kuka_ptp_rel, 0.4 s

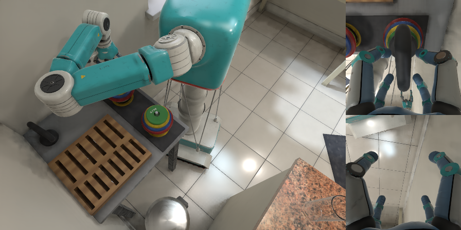R joints -15 53 -42 119 25 -69 106, 151 -333 668, 0 0 -100, 53 -85 0, 109, tips 0 -61 123, 61 0 123, 0 62 124, -61 0 123. L joints 69 62 -67 132 -94 89 107, 332 207 984, 0 0 -100, 92 39 0, 58, tips 0 36 123, 36 0 123, 0 -35 123, -35 0 123. Torso joints 490. Base. Camera -93 686 1670, 14 -45 -88, -94 -33 2

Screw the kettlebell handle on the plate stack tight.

R: GRIP(109.1)
L: PTP_REL {A1 -0.09, A2 -0.04, A3 -0.08, A4 -0.12, A5 -0.15, A6 -0.07, A7 -0.10}
L: GRIP(45.0)
L: SET_thumb({thumb_x 0.0, thumb_y -8.3, thumb_z -0.3})
L: SET_index({index_x -7.5, index_y 0.0, index_z -0.1})
L: SET_middle({middle_x 0.0, middle_y 6.2, middle_z -0.1})
L: SET_ring({ring_x 6.2, ring_y 0.0, ring_z -0.1})
